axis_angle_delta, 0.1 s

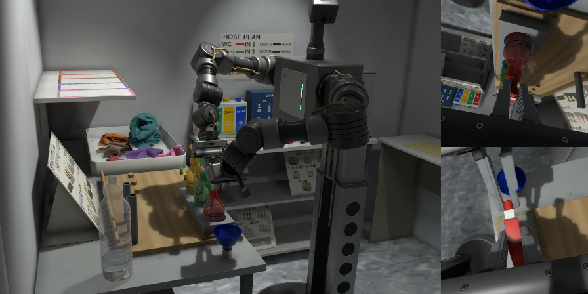R 489 199 199, -2 50 -87, 100 4 0, 21. L 487 259 193, 3 -71 -70, 100 4 0, 13. Base. Camera 860 1463 695, -28 -92 -29, -96 29 2

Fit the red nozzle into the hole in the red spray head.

right position: 0.0 0.2 0.0; gripper: 0.0
left position: 0.0 -0.6 -0.2; rotation: -0.01 0.23 -0.97 0.1; gripper: 0.0
base: 0.0 0.0 0.0
